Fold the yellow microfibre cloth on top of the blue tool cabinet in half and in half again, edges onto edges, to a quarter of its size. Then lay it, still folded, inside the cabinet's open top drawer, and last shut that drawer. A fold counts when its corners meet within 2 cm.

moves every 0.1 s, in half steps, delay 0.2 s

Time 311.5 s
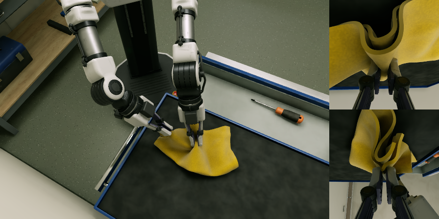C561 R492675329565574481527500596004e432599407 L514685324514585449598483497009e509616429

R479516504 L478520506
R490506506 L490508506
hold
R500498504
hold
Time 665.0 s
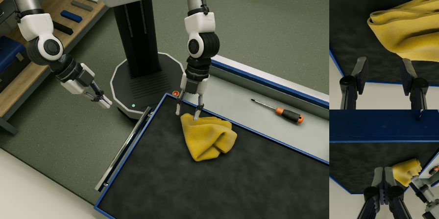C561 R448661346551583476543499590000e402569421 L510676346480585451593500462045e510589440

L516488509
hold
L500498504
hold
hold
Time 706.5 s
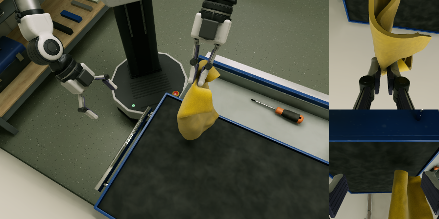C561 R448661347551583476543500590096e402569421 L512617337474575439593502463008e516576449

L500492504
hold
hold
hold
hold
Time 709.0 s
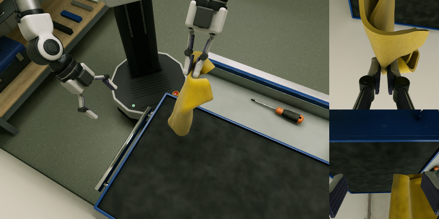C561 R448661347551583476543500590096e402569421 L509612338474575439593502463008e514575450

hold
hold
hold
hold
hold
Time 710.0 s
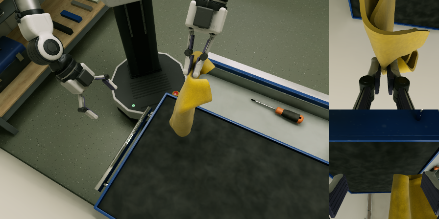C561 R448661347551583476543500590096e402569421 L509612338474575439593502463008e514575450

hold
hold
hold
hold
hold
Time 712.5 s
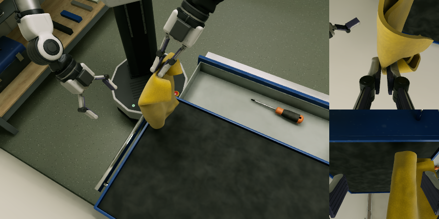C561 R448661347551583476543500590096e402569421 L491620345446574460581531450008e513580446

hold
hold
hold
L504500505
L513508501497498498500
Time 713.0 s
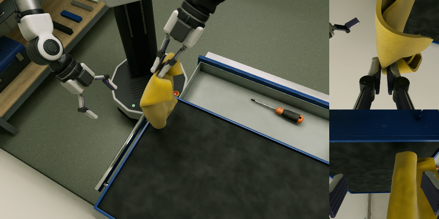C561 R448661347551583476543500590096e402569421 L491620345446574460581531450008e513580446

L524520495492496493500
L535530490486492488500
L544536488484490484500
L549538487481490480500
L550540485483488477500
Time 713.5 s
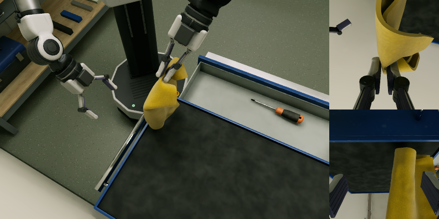C561 R448661346551583476543500590096e402569421 L495624343450575456583526450008e513579447

L551540483484488475500
L551540483484488475500
L551540483488492481500
L548540484493494489500
L548542484
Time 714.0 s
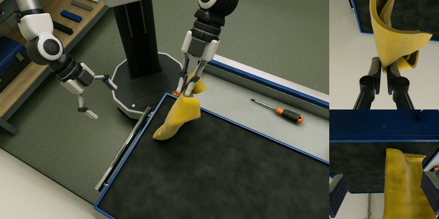C561 R448661347551583476543500590096e402569421 L507634338468575442590504456008e513578448

L548540484
L548540484
L546538485
L536530489
L525520493
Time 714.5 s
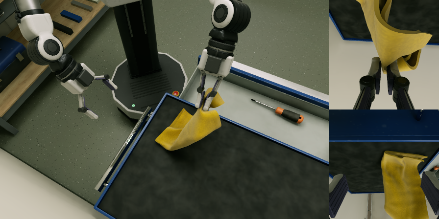C561 R448661346551583476543500590096e402569421 L519644333473575439591498458008e521584443

L512508500
hold
hold
L500498504
hold
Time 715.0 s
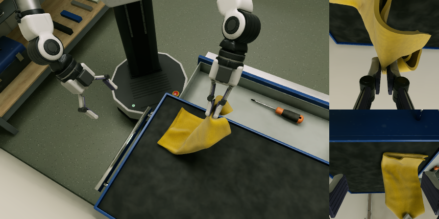C561 R448661347551583476543500590096e402569421 L524649331473574439591498458008e525589441

hold
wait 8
L510510499
L521522496
L533536491498500499500
L539542488
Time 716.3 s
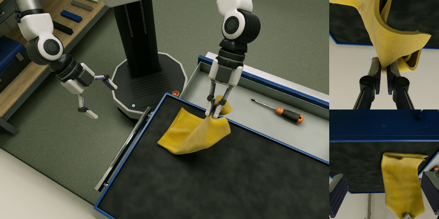C561 R448661347551583476543500590096e402569421 L525650331473574439591498458008e525589440

L542546487
L542546487
L542546487
L541548489498498496500
L541548489497498494500
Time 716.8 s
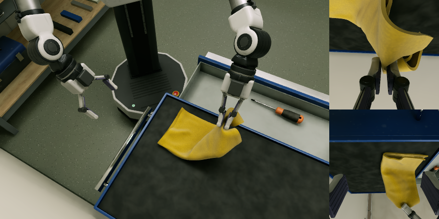C561 R448661346551583476543500590096e402569421 L534660327473574439591498458008e532599436

L541546489497498494500
L539546488497496494500
L540546491497496494500
L537544491494496494500
L533538494491496495500
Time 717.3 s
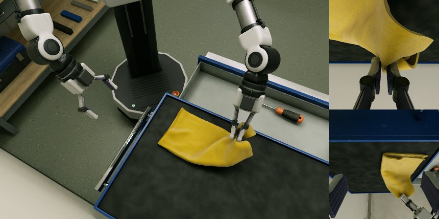C561 R448661347551583476543500590096e402569421 L544673323476575438591494459008e538613432

L529536494491496495500
L527534497490496494500
L524536498491496492500
L522532499491496492500
L514530499496496491500
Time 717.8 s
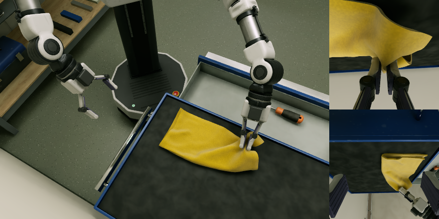C561 R448661347551583476543500590096e402569421 L552683320481572433592488462008e542624431

L506524501501496491500
L501520503503496490500
L500510504
L500504507500498496500
L500500507
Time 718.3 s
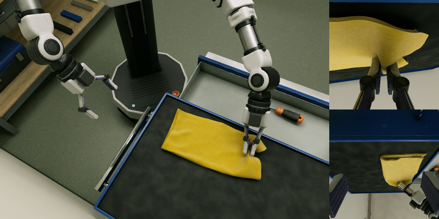C561 R448661347551583476543500590096e402569421 L556690318488571431592481465007e542630430

hold
hold
hold
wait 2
L497496510
hold
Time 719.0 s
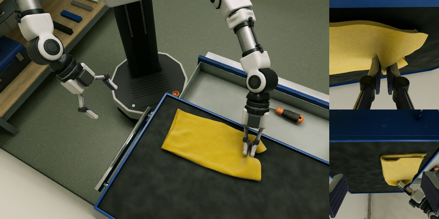C561 R448661347551583476543500590096e402569421 L556691318490572431592480465007e541631430

L497496510
L498498508
hold
hold
hold
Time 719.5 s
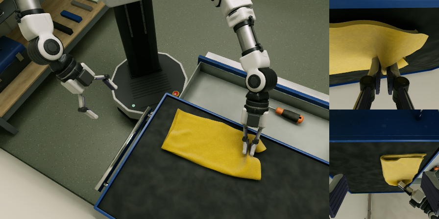C561 R448661347551583476543500590096e402569421 L555691319490572431592480465007e541629430

L500498507500500500510
L501498505500500500518
L502498504
L504496505500500500514
L504492505
L507486504498500499510
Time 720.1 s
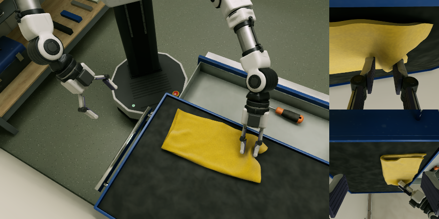C561 R448661347551583476543500590096e402569421 L556691318490572431591480465026e541630430

L506478506
L505470507500500500505
L501456514
L496444523502500501506
L480442544510502506500
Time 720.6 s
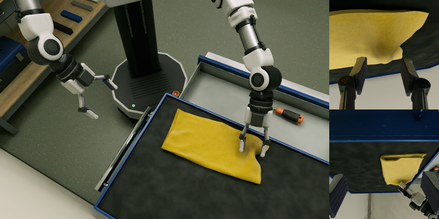C561 R448661347551583476543500590096e402569421 L558688318490572431591479465049e542630430

L461454561522504510506
L447466573529504514500
L441476579533504514500
L437490577531504511500
L437502570528502504500
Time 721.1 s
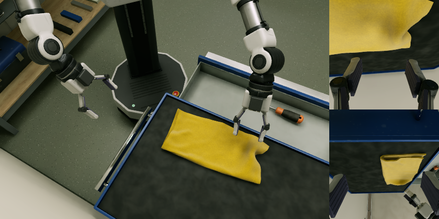C561 R448661347551583476543500590096e402569421 L552676328485578440592489462061e540609434

L446508554521502500500
L460508537513502498500
L479506520
hold
L500500504502500501500
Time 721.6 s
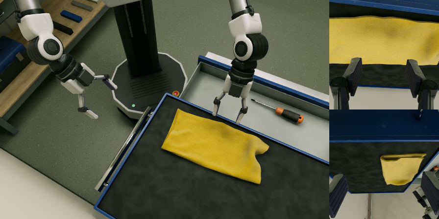C561 R448661347551583476543500590096e402569421 L538676342481588456592499460061e532596437

hold
hold
L519498495497496501496
L541498489495492501488
L565498479494488503500
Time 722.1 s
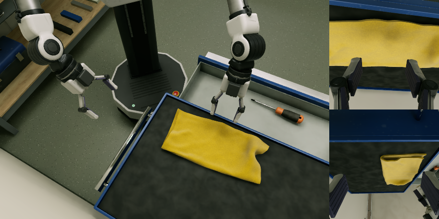C561 R448661347551583476543500590096e402569421 L538677343481588457592500460061e532596438

L577500475491486504492
L584504470488486505500
L583508467486488504493
L580514465484488504500
L574516464481488505497
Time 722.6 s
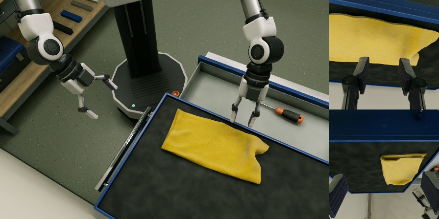C561 R448661347551583476543500590096e402569421 L552677337483585450595500469041e541603436

L558514471482490503500
L540510482486494501500
L518504492
hold
L498496503
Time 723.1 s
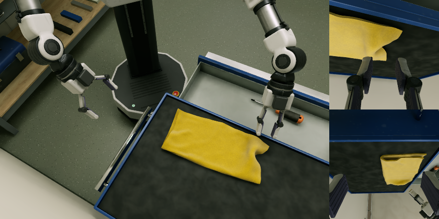C561 R448661346551583476543500590096e402569421 L569681329484578439597501476032e550619435

hold
hold
hold
hold
L498498503
hold
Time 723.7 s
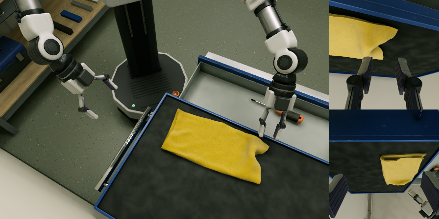C561 R448661347551583476543500590096e402569421 L570681328485577438597500476032e550620435

hold
hold
L503514511
L508528514502500501500
L513536517502498501500
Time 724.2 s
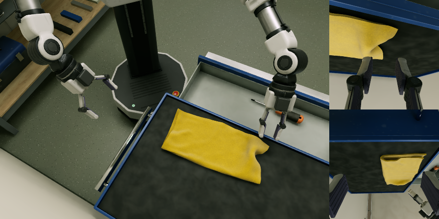C561 R448661347551583476543500590096e402569421 L570681328485577438597500476032e550621434

L512534516
L506520513
hold
L499498506501500498500
hold
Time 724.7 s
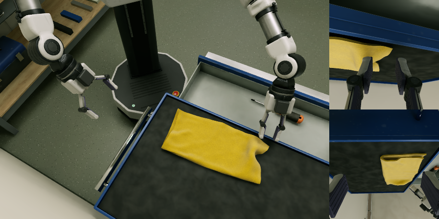C561 R448661347551583476543500590096e402569421 L572689330485577438597501477032e552624435

hold
hold
L497500494493496508497
L494504483488490514496
L492506477487488515500
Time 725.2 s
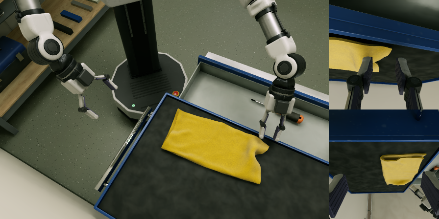C561 R448661347551583476543500590096e402569421 L572689330485578439597500477032e552624435

L491504479485488514500
L493502489490492510500
hold
hold
hold
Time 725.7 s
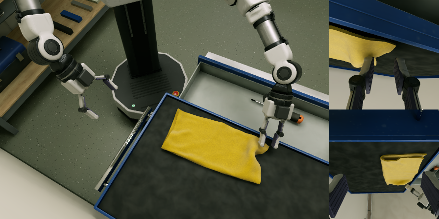C561 R448661346551583476543500590096e402569421 L571690324483570430598509485028e552631434

L499498506
hold
L499502506
L497506505
L496510507
L496510507
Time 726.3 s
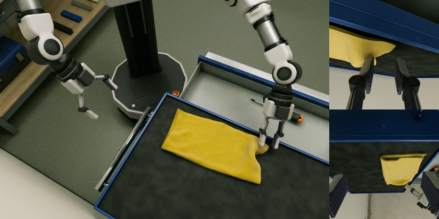C561 R448661347551583476543500590096e402569421 L571690324483569430598509485028e552632434

L498512508
L498510508
L498510508
L498508508
L498510508
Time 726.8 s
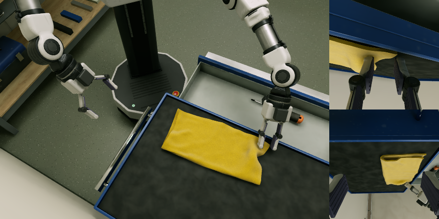C561 R448661347551583476543500590096e402569421 L571694324483569430598509485028e552635433

L498510508
L498514508
L498498508
hold
hold
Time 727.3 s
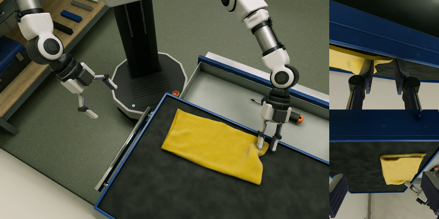C561 R448661347551583476543500590096e402569421 L571695324483569430598509485029e552637433

hold
hold
hold
L493500508500500500490
L492500507500500500490
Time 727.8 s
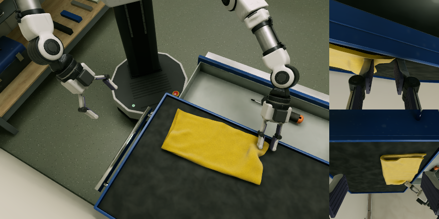C561 R448661347551583476543500590096e402569421 L571695324483569430598509485029e552636433

L489500507500500500490
L488502509501500498490
L488502509501500498492
L491504508500500500495
hold
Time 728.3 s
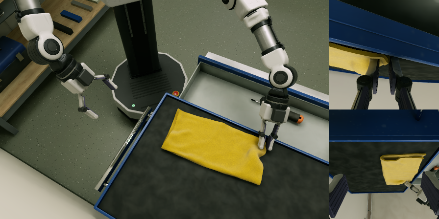C561 R448661347551583476543500590096e402569421 L570695324483569430598509485010e551634433

hold
hold
L491486504
L486470504
L484454500501500498490
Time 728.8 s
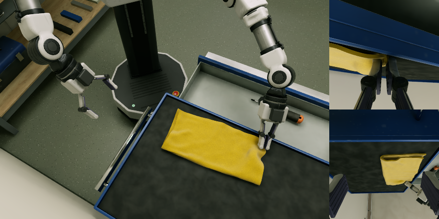C561 R448661347551583476543500590096e402569421 L569695324483569430598510485005e551633433

L486452501
L491466504
hold
hold
hold
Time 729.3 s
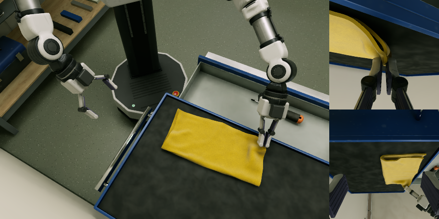C561 R448661347551583476543500590096e402569421 L566687324483570430599509485005e549626433

hold
hold
hold
hold
L500508507
L503518506
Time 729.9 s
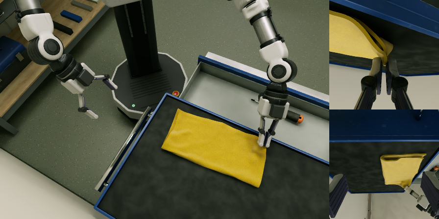C561 R448661347551583476543500590096e402569421 L567687324483569430599509485005e549626433

L506524506
L508520507
L504512509497500501500
hold
hold
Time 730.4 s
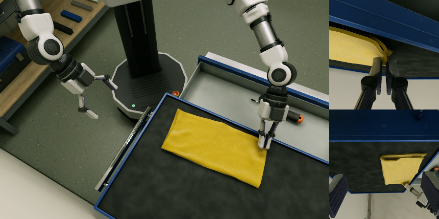C561 R448661346551583476543500590096e402569421 L568691324483569430598509485005e550630433

hold
L497498505
hold
hold
L499498506500500500510
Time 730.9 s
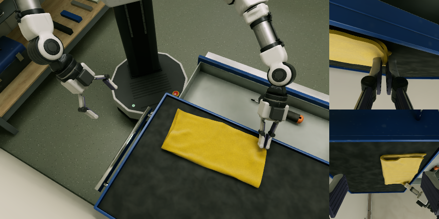C561 R448661347551583476543500590096e402569421 L568692324483569429598509485005e551629433

hold
hold
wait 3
L497492505
L497488505
hold
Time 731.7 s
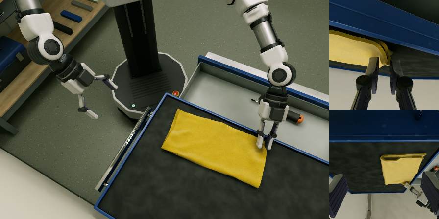C561 R448661347551583476543500590096e402569421 L568692324483569430598509485015e551630433

L498494508500500500493
L500496507500500500493
L501496505500500500495
hold
L499498506
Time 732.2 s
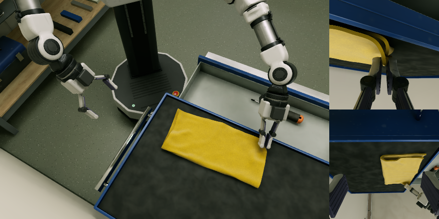C561 R448661347551583476543500590096e402569421 L568690324483569430598509485004e551629433

hold
hold
L498498508500500500490
hold
hold
L494484503
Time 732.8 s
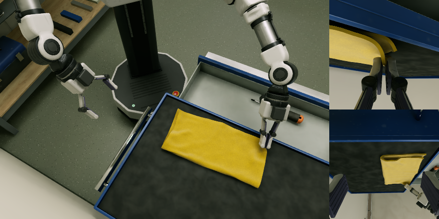C561 R448661347551583476543500590096e402569421 L569691324483569430598509485004e551630433

L489470503
L486460504
L488462505
L493476505
hold
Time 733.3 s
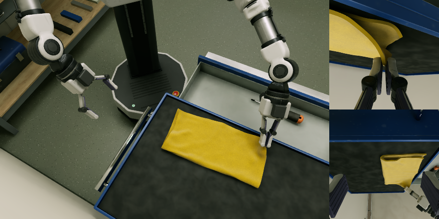C561 R448661347551583476543500590096e402569421 L567686323483569430598509485004e550626433

L499498506
hold
hold
L491492504499500497500
L484484500496500495500
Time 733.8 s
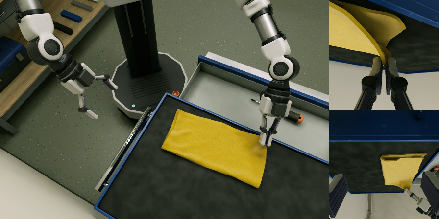C561 R448661347551583476543500590096e402569421 L567684323483569430598509485004e549624433

L477476496495500493500
L473472494495500493500
L472470493496500491500
L472470493493500492500
L471472490494500494500
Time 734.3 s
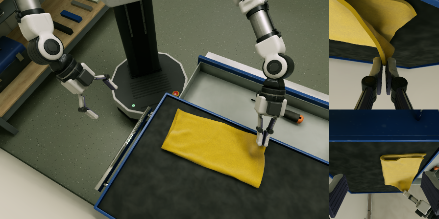C561 R448661347551583476543500590096e402569421 L562679321486568428599504485004e547620433

L469474489495500497500
L470474488496500500500
L473476487496500500500
L478480490496500500500
L484486496
